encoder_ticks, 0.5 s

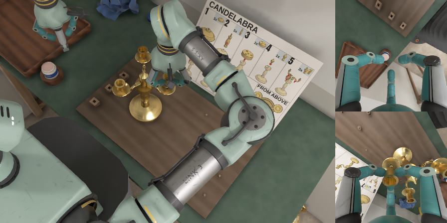R joints 98 14 -83 94 -124 122 115, 478 -12 247, 0 0 -100, -23 97 0, 21, tips 0 -21 131, 17 8 132, -15 7 131. L joints 127 63 -110 125 -106 112 -93, 370 305 271, 0 0 -100, -43 -90 0, 35, tips 0 25 132, 22 -12 132, -22 -12 132. Torso joints 360. Base. Camera 73 -321 1011, 38 28 -88, 64 -77 3
3167,2211,1103,3113,640,3436,3355,21,0,-21,131,17,8,132,-15,7,131,3489,2763,800,3469,844,3321,994,35,0,25,132,22,-12,132,-22,-12,132,360,0,0,2048

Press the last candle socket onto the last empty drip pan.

3168,2214,1104,3117,641,3437,3356,6,0,-13,127,5,-1,123,-5,1,125,3488,2763,800,3469,844,3321,994,34,0,26,132,22,-12,132,-22,-13,132,360,0,0,2048
